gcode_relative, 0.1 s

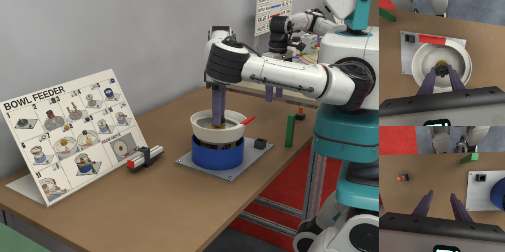R 320 -180 138, 0 0 -100, 34 94 0, 55. L 418 132 144, -1 0 -100, -10 99 0, 37. Base. Camera -3 1279 640, 38 -84 -39, -91 -42 0

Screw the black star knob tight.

T2 G91 G1 X0.0 Y0.0 Z0.0 A0.0 B-0.1 C-11.8 S27.1
